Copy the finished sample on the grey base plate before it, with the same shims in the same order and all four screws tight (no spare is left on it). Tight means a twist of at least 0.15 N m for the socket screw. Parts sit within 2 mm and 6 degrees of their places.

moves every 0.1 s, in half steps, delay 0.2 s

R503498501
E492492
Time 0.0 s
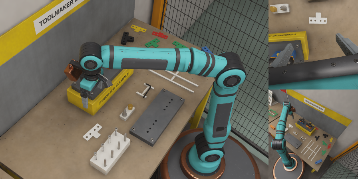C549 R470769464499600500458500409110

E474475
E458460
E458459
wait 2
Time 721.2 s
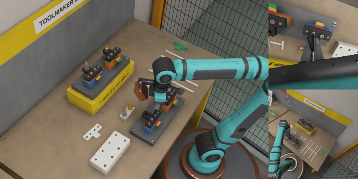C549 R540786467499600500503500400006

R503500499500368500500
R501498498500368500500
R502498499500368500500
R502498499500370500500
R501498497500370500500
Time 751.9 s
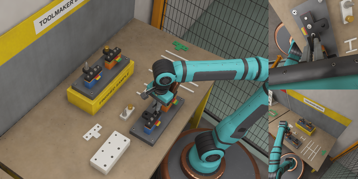C549 R540788466500600501427499568006

R501500499500510500500
R501500499500520500500
R501500499500528500500
R501498499500532500500
R501500498500532500500
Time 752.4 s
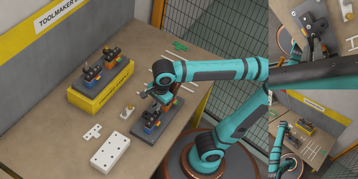C549 R540788466500600501433499574006

R501500498500532500500
R501500498500532500500
R501500498498532499500
R503500499497532501500
R503500499499530502500
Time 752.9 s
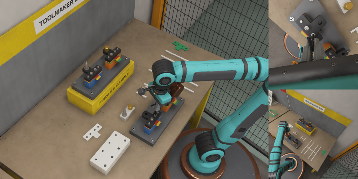C549 R540788466500600502453499588006

R503500499500522500500
hold
hold
hold
R501496498
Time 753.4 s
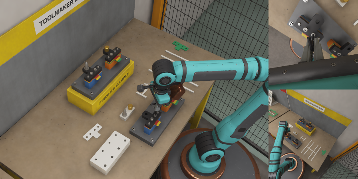C549 R540789467500600501469499595006

R501492498
R501490498
R503488499
R503488499
R503490499497492501500
R503494499499454502500
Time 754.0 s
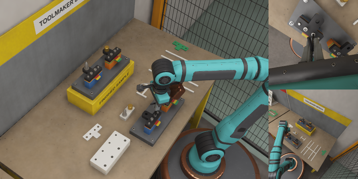C549 R540788466501600501469499595006

R503496499500412500500
R503498499500382500500
R503500499500372500500
R503500500500370500500
R503500500501370502500
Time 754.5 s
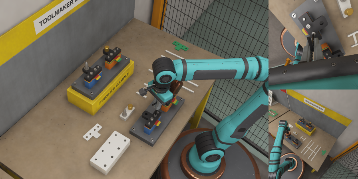C549 R540786466500600500432500573006

R502498499501368502500
R502498500500368502500
R502498498500368500500
R500498498500368500500
R501498498500368500500
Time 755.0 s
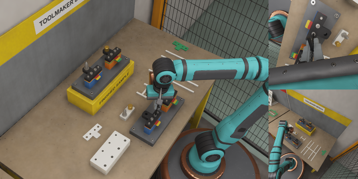C549 R540787466500600501402500481006

R502498501499368502500
R501498501499370501500
R500498500500370500500
R500498500500368500500
R500498500500368500500
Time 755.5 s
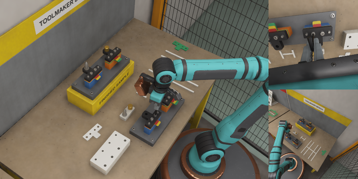C549 R540787467499600500465499407006

R502498500500368500500
R502498499500368500500
R504498497500368500500
R502498497500368500500
R502498499500370500500
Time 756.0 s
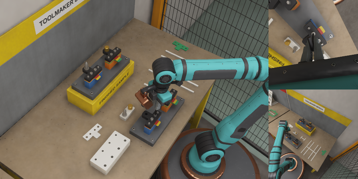C549 R540786467500600500561500421006

R502498499500370500500
R503498501500368500500
R504498500500368500500
R502498498500368498500
R501498498500376500500
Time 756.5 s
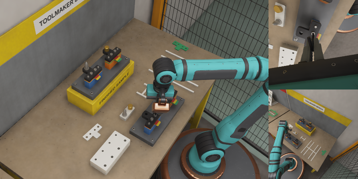C549 R540786466500600499600500510006

R501498498504414502500
R501498498506456505500
hold
hold
hold
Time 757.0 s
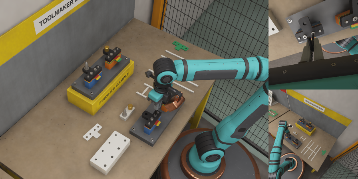C549 R540786466499600501564500577006

R501498502
R501500502
R500502503
R500504500
hold
R500502500
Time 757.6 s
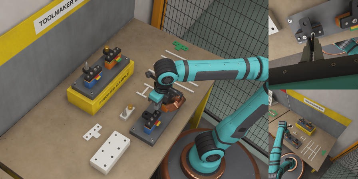C549 R540787467498600502563500578006

hold
R500502500
R502498499
hold
hold
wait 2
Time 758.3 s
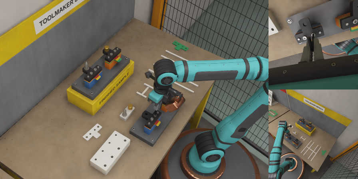C549 R540787467498600502563500578006

hold
hold
R502500499
hold
R502502499
R502502499500498500500
hold
R502500499
hold
hold
R502502499
hold
R503500498
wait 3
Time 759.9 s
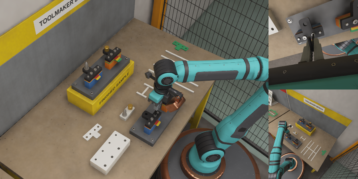C549 R540787467498600502562499578006

R502500499
R502500499
R502502499
hold
R502502499
hold
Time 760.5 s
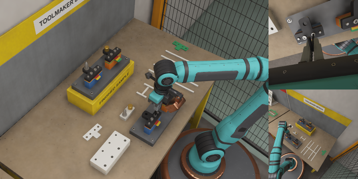C549 R540788466498600502562499578006

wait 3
R502500499
R502502499
R502502499499500498500
R502504499
R500504500498500497500
R502502499
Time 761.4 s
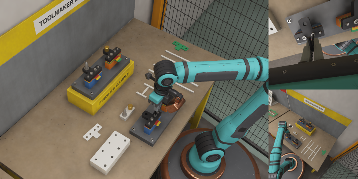C549 R540788466498600502562499578006

R500502500498500497500
hold
hold
hold
hold
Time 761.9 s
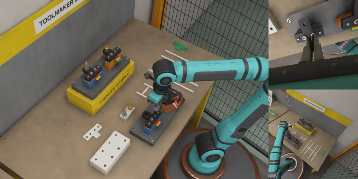C549 R540789467500600500562500578006

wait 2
R502500499500506500500
R503500500498518501500
R503500500498526501500
R502500499500530500500
R501500499499532499500
R501500499499532499500
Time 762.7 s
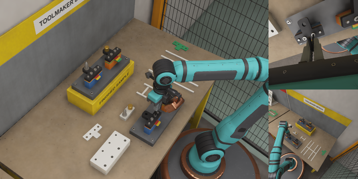C549 R540789467500600500569500573006

R501500498500532500500
R501500498500532500500
R501500498500532500500
R501500498500534500500
R501500498500532500500
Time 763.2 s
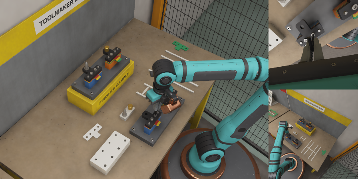C549 R540789467500600500584500554006

R501500498500532500500
R500500500498532499500
R503500499499532502500
R503500499499532502500
R502500499499532502500
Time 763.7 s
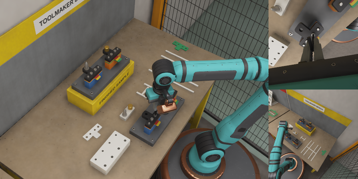C549 R540789467501600500595499531006

R502500498500532500500
R502500498500532500500
R502500498500532500500
R502500500498532500500
R502500500498532500500
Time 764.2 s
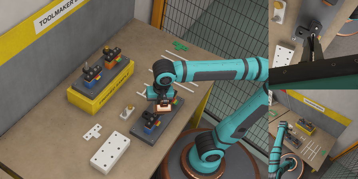C549 R540789467500600500600500507006

R502500498500532500500
R502500498500532500500
R500500498500532498500
R500500498500532498500
R501500498500532500500
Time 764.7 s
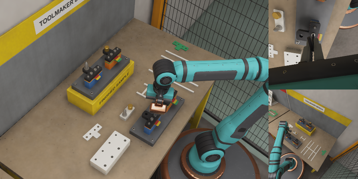C549 R540789467499600500598501482006

R502500499499532502500
R504500499499532503500
R502500499500534500500
R500500500499532498500
R500500500499532498500
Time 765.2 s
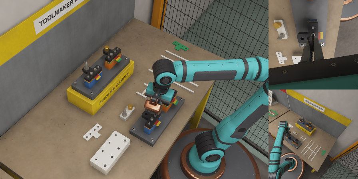C549 R540789467499600499591500458006

R502500499500532500500
R503500498501532502500
R503500498501532502500
R502500499500532500500
R500500500499532499500
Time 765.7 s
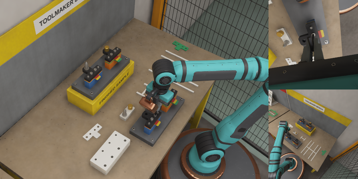C549 R540789467500600499578500437006

R500500500499532499500
R501500499500532500500
R501500498502532501500
R501500498500532500500
R501500498500532500500
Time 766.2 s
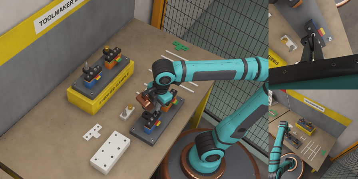C549 R540789467500600499560499420006

R501500498500532500500
R503500499499532502500
R503500499499532502500
R503500499499532502500
R503500499500532500500
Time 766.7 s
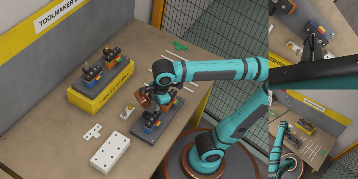C549 R540789467500600500538500408006

R502500499500532500500
R500500498500532498500
R500500498500526498500
hold
hold
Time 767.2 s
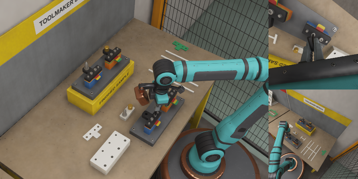C549 R540789467499600500514500401006

hold
hold
R502500498500506502500
R502500498500516502500
R502500500498526500500
R502500500498530500500
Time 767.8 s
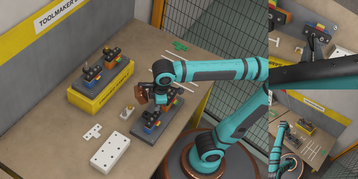C549 R540789467499600500507500400006

R502500498500532500500
R502500500500532500500
R502500500500532500500
R502500500500532500500
R502500500500532500500
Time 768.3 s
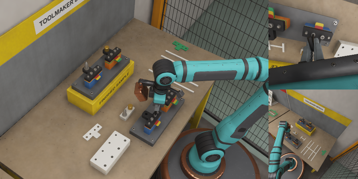C549 R540789467499600500485500401006

R502500499500532500500
R500500500499532498500
R502500499500532500500
R502500499500528500500
R502500499500522500500
